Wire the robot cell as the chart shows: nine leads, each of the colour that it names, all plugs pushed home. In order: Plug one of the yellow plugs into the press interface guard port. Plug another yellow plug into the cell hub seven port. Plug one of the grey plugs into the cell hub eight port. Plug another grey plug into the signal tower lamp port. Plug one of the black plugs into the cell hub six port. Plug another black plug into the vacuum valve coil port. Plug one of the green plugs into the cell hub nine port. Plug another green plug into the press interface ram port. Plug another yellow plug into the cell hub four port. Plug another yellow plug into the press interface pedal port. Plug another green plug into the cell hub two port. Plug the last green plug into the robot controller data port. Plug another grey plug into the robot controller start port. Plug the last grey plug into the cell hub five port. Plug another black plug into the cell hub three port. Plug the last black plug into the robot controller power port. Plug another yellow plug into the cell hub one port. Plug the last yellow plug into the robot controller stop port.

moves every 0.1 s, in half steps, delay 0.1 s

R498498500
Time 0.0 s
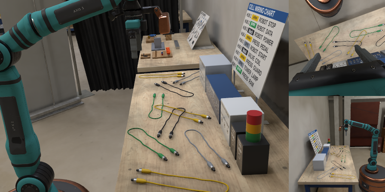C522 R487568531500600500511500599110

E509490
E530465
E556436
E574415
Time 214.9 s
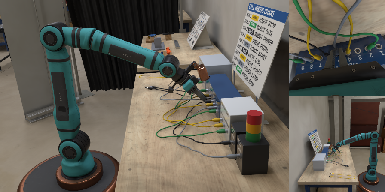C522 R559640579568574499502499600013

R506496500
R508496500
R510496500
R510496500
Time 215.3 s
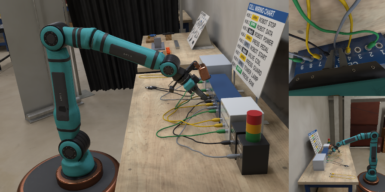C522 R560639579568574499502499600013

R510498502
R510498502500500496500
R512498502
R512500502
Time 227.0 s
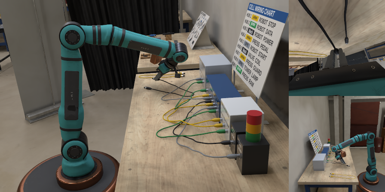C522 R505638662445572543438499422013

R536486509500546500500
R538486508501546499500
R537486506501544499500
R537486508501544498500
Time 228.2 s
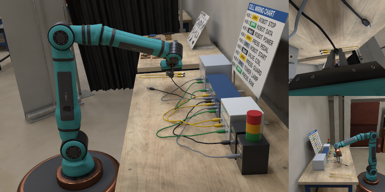C522 R523633662491571570401499488013

R525492462500544498500
R527492462500544498500
R528492461500546500500
R530494460500546500500
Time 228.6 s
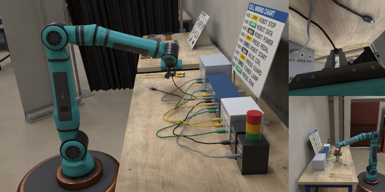C522 R528632655509571569401499514013

R529492460500546500500
R528492462500544498500
R528492462497544499500
R528492461497544499500
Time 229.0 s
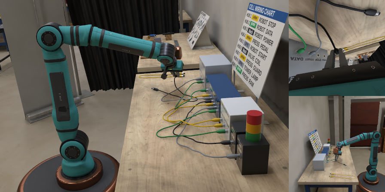C522 R533631649527571565408499539013

R528490460499544498500
R527492462499546498500
R526492459499546498500
R524492455500546500500
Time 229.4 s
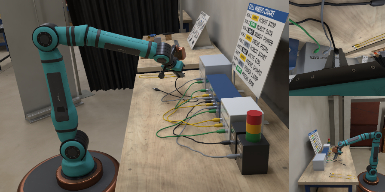C522 R538630643542572555421499562013

R524492445500544500500
R522496434500544500500
R522498425499544499500
R521500419498544499500
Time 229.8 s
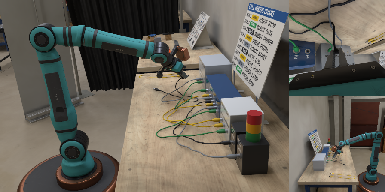C522 R543629633555572543440498580013

R519500418498544499500
R519498415498546499500
R517496416498546499500
R518496416498546499500
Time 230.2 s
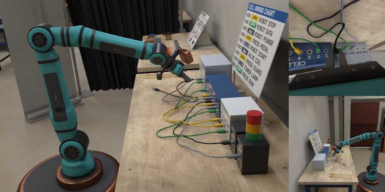C522 R546630619564572527462499593013

R519500413498544499500
R523514415498544499500
R527528418498542502500
R531542434498534502500
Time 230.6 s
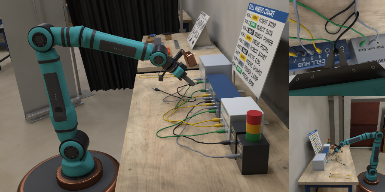C522 R550631605569572510487499599013

R535548449500524500500
R533540470500514500500
R530526482500508500500
R520512494
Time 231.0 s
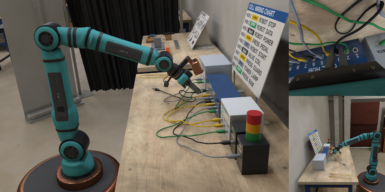C522 R556638597569572500501499600013

R510504498
hold
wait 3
R502498500
R506498502
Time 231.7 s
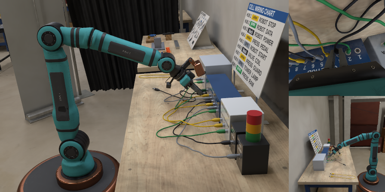C522 R558639596569572499502499600013

R510498502
R510498504
R510496502
R508496502
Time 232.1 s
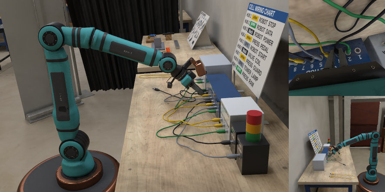C522 R559639597569572499502499600013

R508496500
R508496500
R510498500
R512498500500500498500
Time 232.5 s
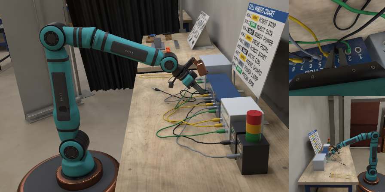C522 R561639597569572499502499600013

R512498500
R514498502
R516498502500500496500
R516500500
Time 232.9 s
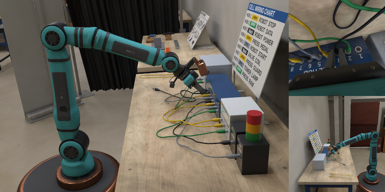C522 R562639597569573499502499600013

R514500500
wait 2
R506498502
R502498502500500498500
R498498502
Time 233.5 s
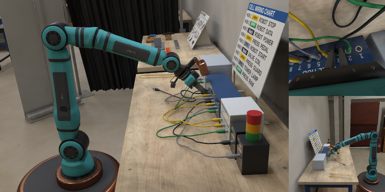C522 R563639597569572499502499600013

R494496502
R494496502500498500500
hold
hold
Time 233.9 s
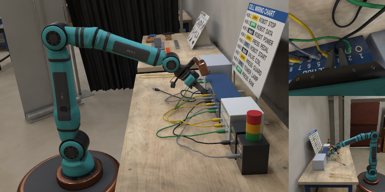C522 R563639597569572499502499600013

hold
R496496502500500500514
R496496502500500500509
R494494502
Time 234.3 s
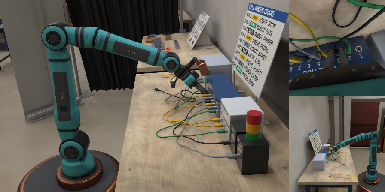C522 R563639597569572499502499600027

R488480498
R478460499500498500500
R466436505500488500500
R458424515500478500500
